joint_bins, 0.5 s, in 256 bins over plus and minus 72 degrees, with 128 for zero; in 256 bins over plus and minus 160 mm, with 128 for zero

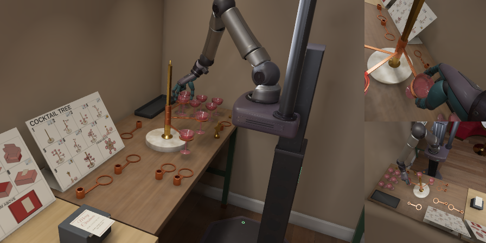R joints 17 45 -22 104 77 51 -127, 497 -163 195, -2 3 -100, 83 56 0, 68, tips 16 8 124, 23 95 127, 7 88 125, -10 43 56, -22 42 51. Torso joints 779. Base. Camera -151 1326 775, 37 -84 -41, -90 -42 6

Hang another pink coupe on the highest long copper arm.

128 128 128 128 128 128 128 226 128 108 128 128 130 128 128 147 129 128 127 130 128 127 129 128 128 128 128
